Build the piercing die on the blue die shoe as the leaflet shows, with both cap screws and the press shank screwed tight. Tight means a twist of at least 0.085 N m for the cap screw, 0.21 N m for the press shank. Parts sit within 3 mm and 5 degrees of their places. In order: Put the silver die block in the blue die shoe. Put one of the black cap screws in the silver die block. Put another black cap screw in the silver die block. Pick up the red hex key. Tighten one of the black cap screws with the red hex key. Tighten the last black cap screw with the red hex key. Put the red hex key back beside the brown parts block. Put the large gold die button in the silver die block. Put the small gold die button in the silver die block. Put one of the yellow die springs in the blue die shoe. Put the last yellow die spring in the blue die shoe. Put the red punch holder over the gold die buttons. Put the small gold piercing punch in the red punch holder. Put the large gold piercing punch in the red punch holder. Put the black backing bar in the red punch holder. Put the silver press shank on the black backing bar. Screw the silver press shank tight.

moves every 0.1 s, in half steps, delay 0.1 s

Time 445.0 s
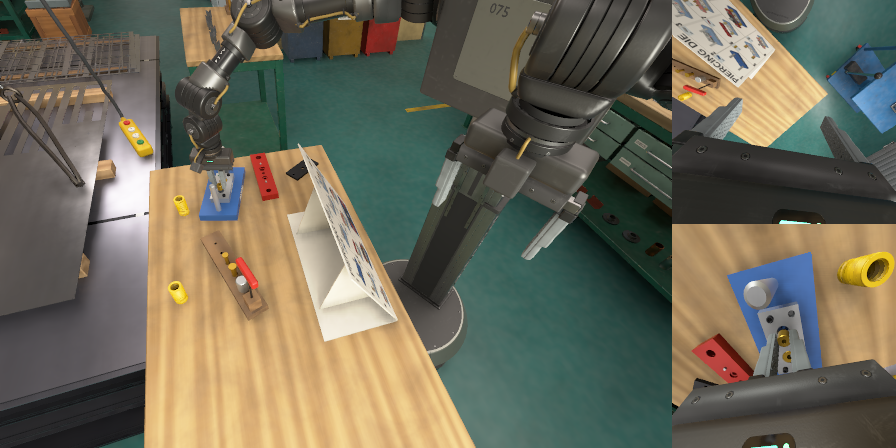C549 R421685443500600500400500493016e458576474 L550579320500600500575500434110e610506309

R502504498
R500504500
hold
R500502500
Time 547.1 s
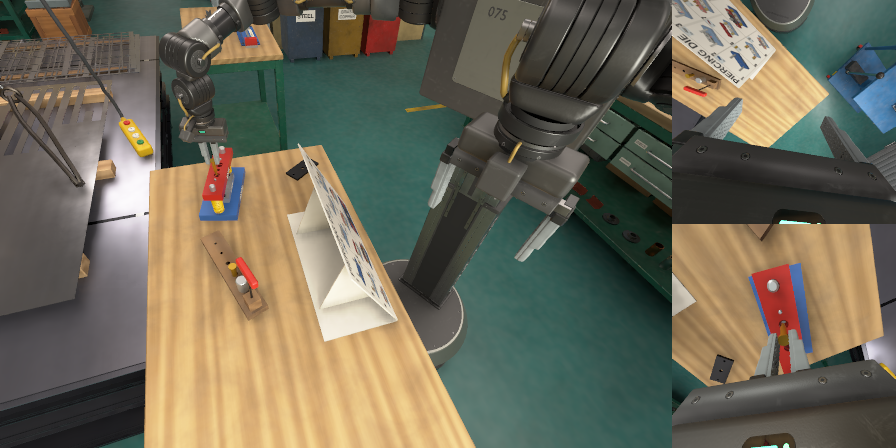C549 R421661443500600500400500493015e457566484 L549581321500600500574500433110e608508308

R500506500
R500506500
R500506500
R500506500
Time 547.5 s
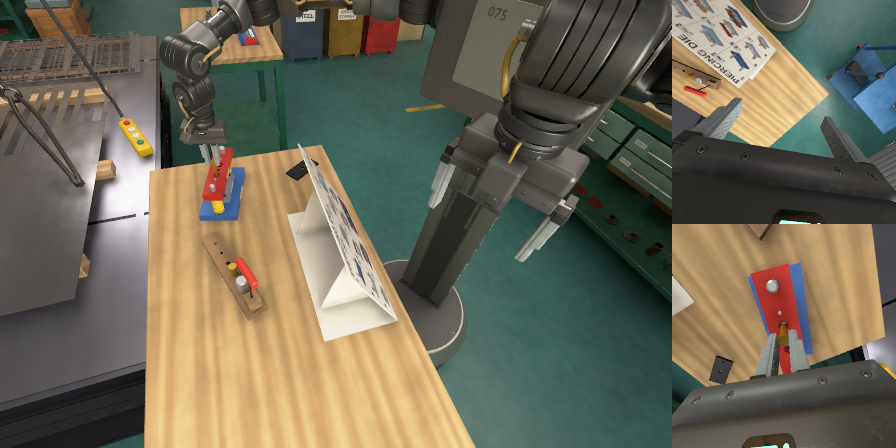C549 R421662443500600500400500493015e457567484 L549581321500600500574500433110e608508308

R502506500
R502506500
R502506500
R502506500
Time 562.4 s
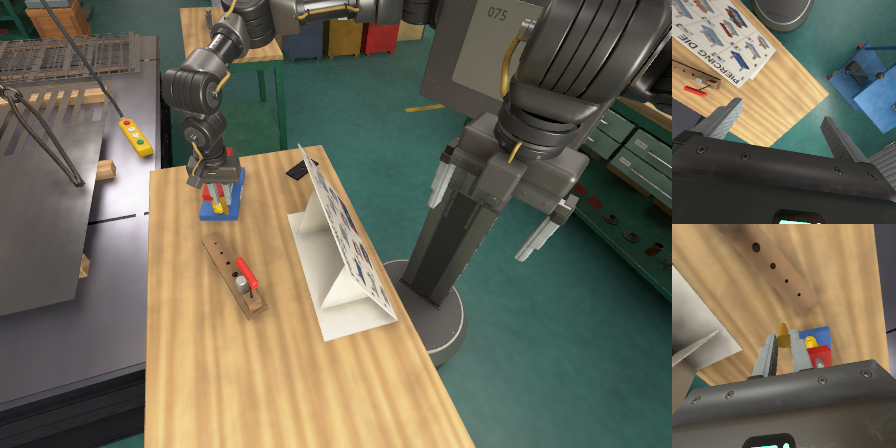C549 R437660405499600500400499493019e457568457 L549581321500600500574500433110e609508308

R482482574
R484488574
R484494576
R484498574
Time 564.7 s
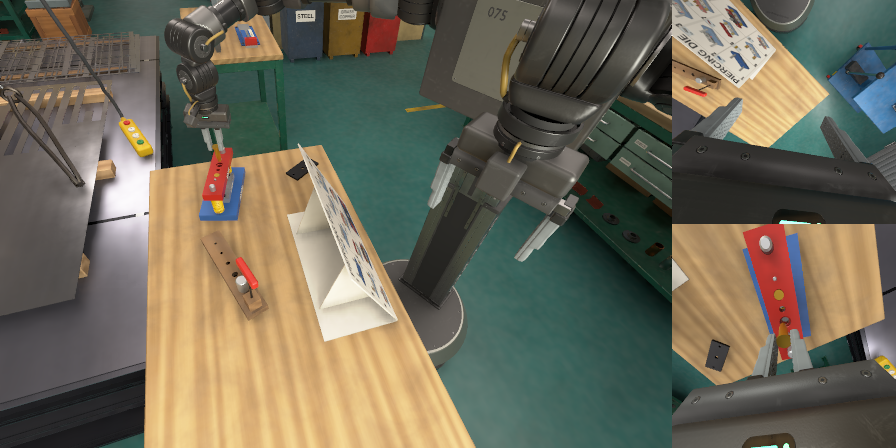C549 R421658455500600500400500493019e459564495 L549581321500600500574500433110e609508308

hold
R498502500
R498504500
R496506501
R496506499
R498506498
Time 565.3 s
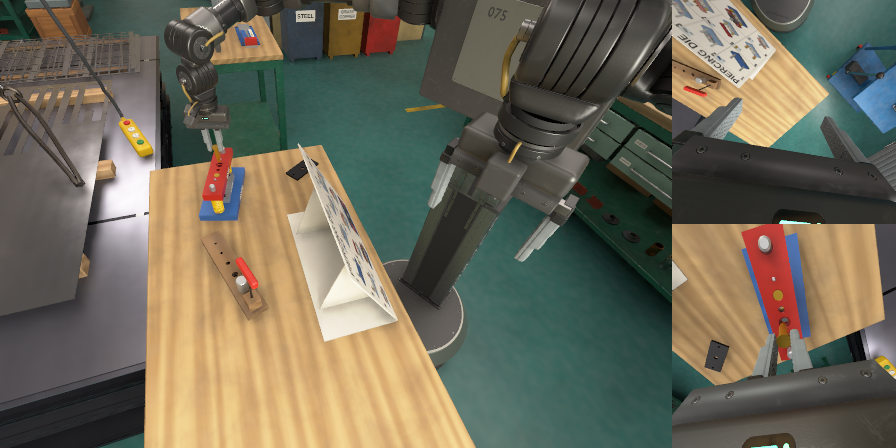C549 R420659455500600500400500493019e459565494 L549581321500600500574500433110e609508308

R500506500
R500506502
R500506502
R500506500
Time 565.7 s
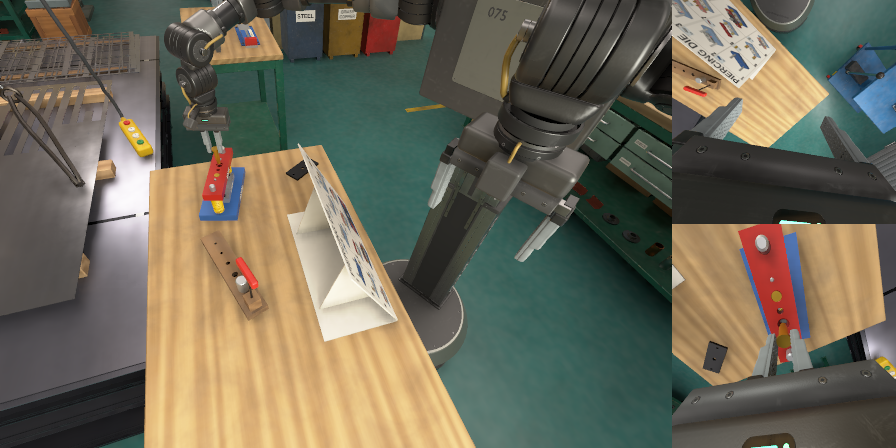C549 R420660455500600500400500493019e459565494 L549581321500600500574500433110e609508308

R500506500
R500506498
R502506498
R502506500
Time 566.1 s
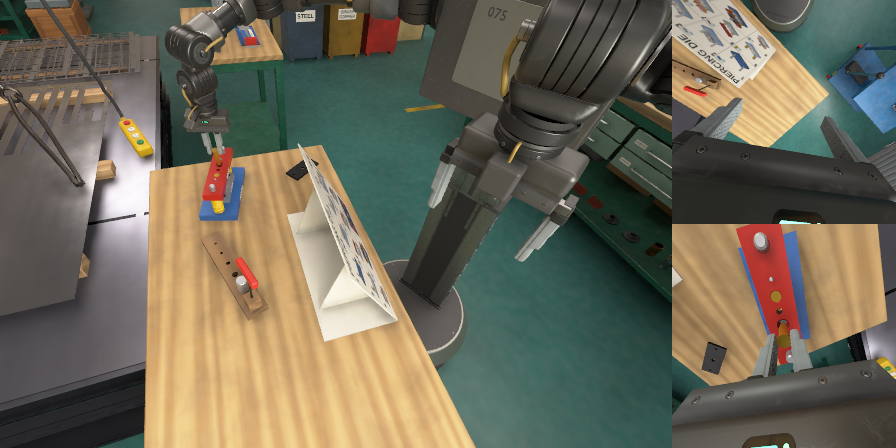C549 R420662455500600500400500493019e459566493 L549581321500600500574500433110e609508308

R502506502
R500506502
R502506500
hold
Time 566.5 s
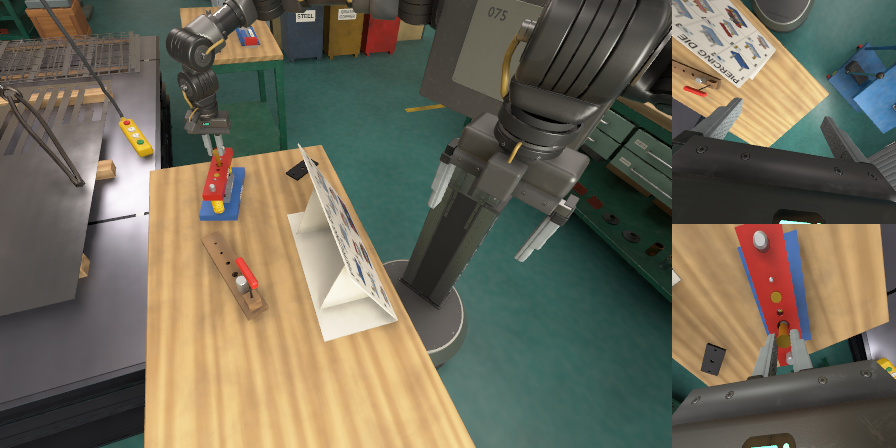C549 R420663455500600500400500493019e459566493 L549581321500600500574500433110e609508308

R500504498
R500504498
R502506500
R502506500
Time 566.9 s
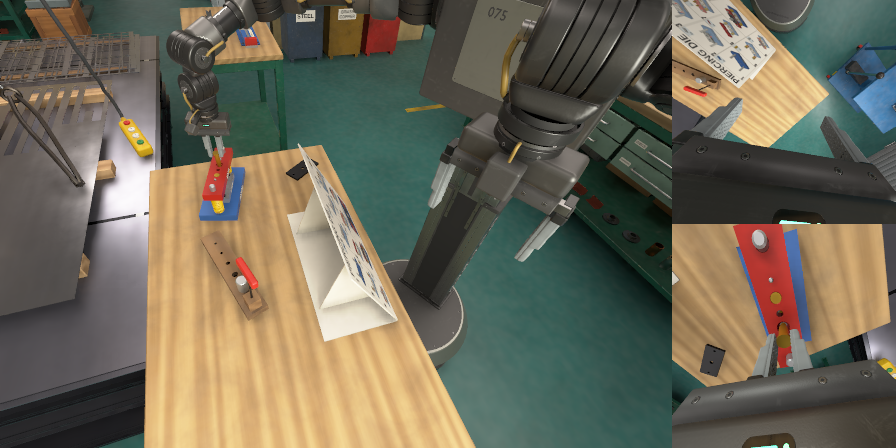C549 R420664455500600500400500493019e459567492 L549581321500600500574500433110e609508308

R500506500
R500506500
R500506502
R502506502
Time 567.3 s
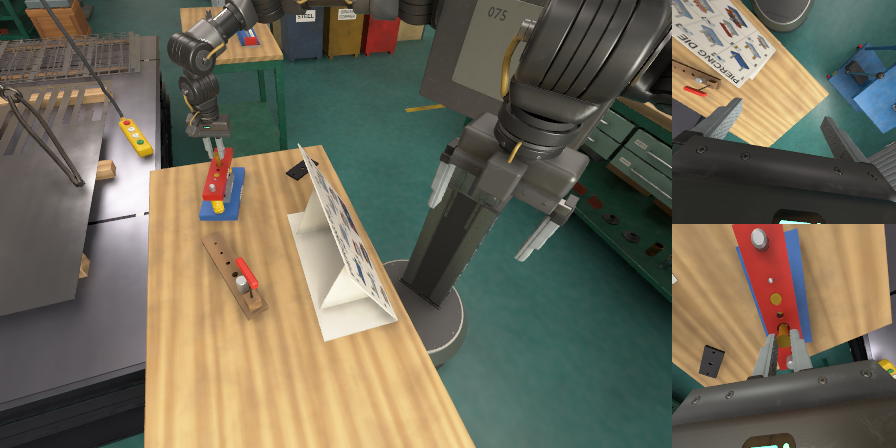C549 R420665454500600500400500493019e459568492 L549581321500600500574500433110e609508308

R500506500
R500508500
R500508500
R500510500
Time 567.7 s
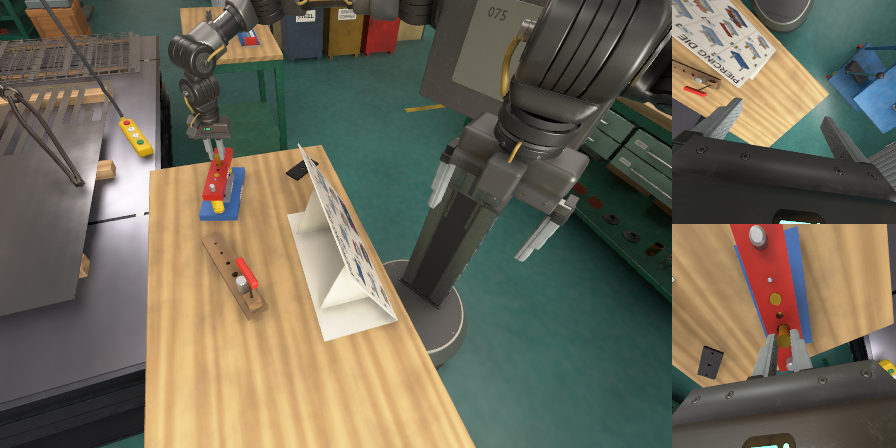C549 R420667455500600500400500493019e459568492 L549581321500600500574500433110e609508308

R500508500
R500508500
R500508500
R500510500
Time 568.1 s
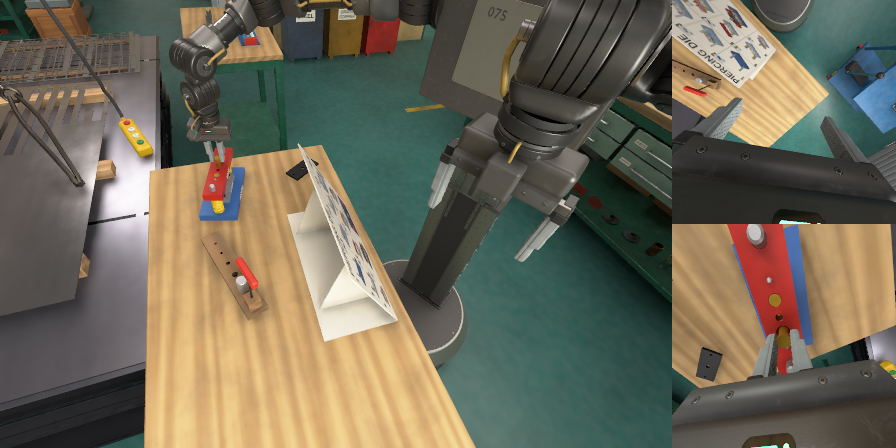C549 R420669455500600500400500493019e459569491 L549581321500600500574500433110e609508308

R500510500
R502508500
R502506500
R500506500
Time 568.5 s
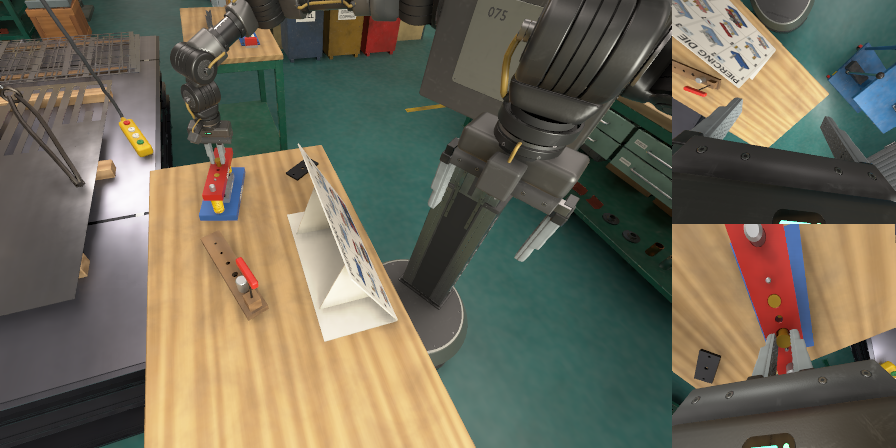C549 R420671455500600500400500493019e459570490 L549581321500600500574500433110e609508308

R500506500
hold
R502504500
hold
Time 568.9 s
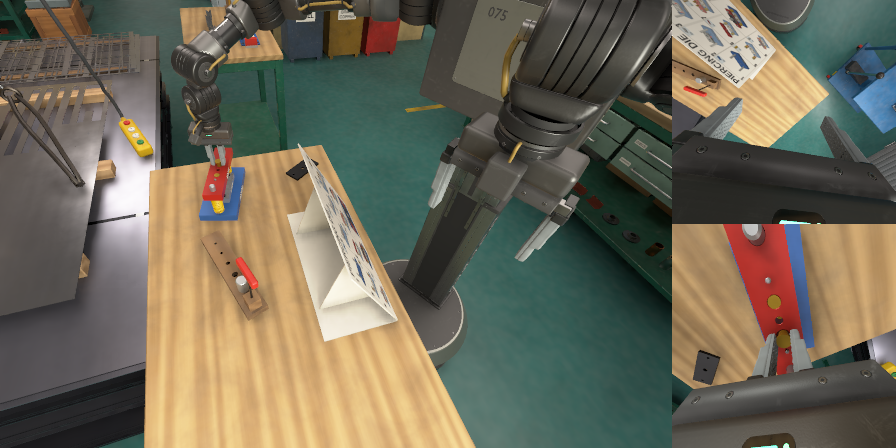C549 R420672455500600500400500493019e459571490 L549581321500600500574500433110e609508308

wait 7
R500500500500500500519
hold
hold
hold
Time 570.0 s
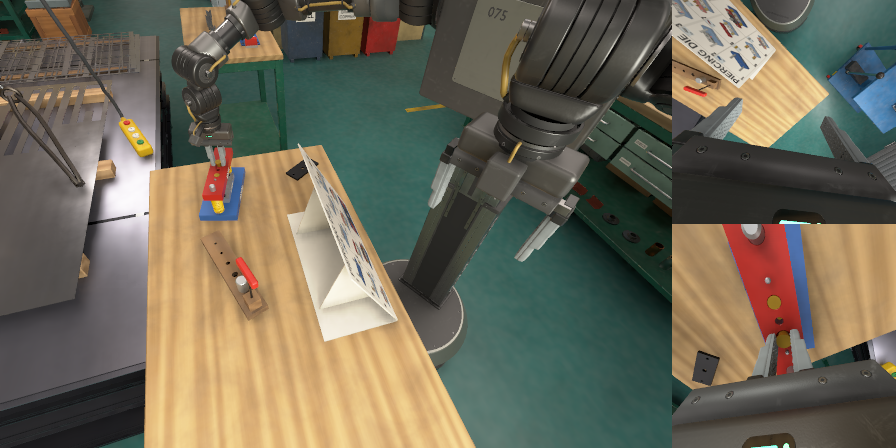C549 R420672455500600500400500493019e459571490 L549581321500600500574500433110e609508308

hold
hold
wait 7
R500486500500500500505
R502472502500502498508
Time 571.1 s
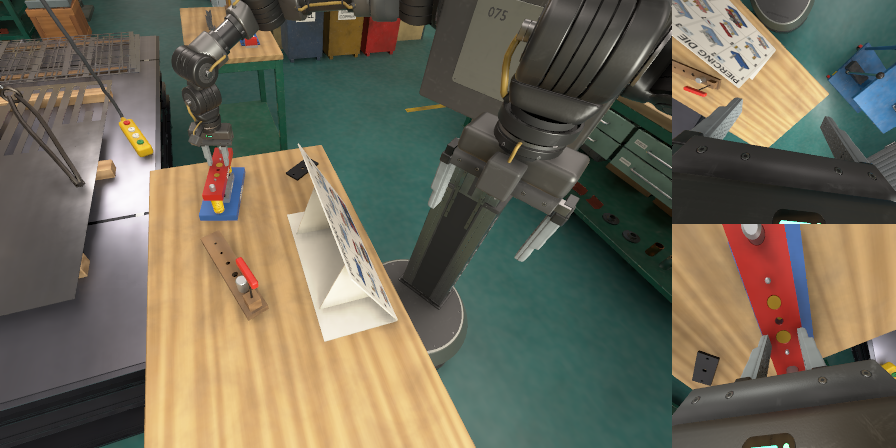C549 R420672455500600500400500493038e459571490 L549581321500600500574500433110e609508308

R515462508500506498500
R531464515500510500514
R551474526500516500500
R562488530500520500504
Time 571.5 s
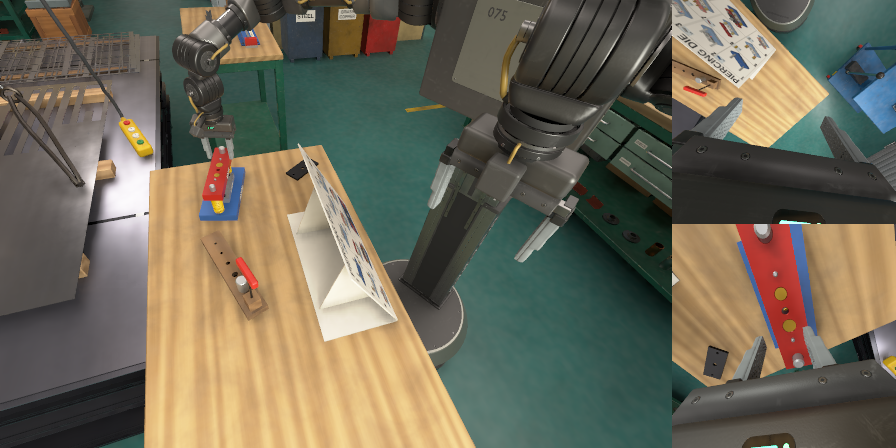C549 R424666456500600500400500497052e460568495 L549581321500600501574500433110e608508308

R566500534500522498500
R566508532500522498503
R566514532500522500500
R566516532500522500500
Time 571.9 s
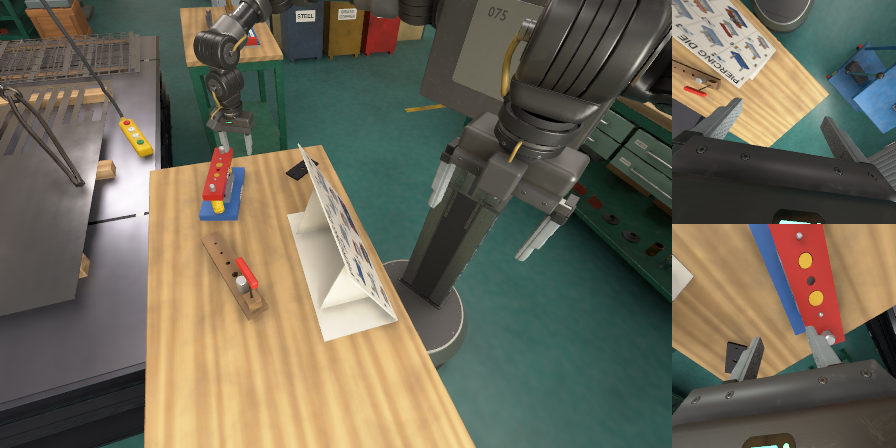C549 R436666463500600500401500512059e464566506 L549581321500600500574500433110e609508308

R566518534500522500500
R564520534500522498505
R566520534500522498500
R566520532500522500503
